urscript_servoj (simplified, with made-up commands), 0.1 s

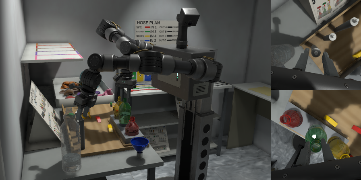R joints 120 7 -107 123 -62 13 -6, 403 -46 212, 6 4 -100, 54 -84 0, 27. L joints 102 2 -107 50 -66 24 82, 691 38 200, 14 -28 -95, -89 -46 0, 35. Torso joints 741. Base. Camera 1110 1188 695, -51 -81 -29, -85 53 2
right: servoj([2.0899, 0.1237, -1.8707, 2.1534, -1.0867, 0.2341, -0.1084])
right: rq_move(193)
left: servoj([1.7815, 0.0337, -1.8717, 0.8803, -1.1468, 0.4120, 1.4363])
left: rq_move(175)
set_torso([0.741])
set_base([0.000, 0.000, 0.0000])

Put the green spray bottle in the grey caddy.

right: servoj([2.0812, 0.1139, -1.8708, 2.1584, -1.0852, 0.2220, -0.0958])
right: rq_move(207)
left: servoj([1.7789, 0.0293, -1.8745, 0.8722, -1.1447, 0.4137, 1.4337])
set_base([0.000, 0.000, 0.0001])
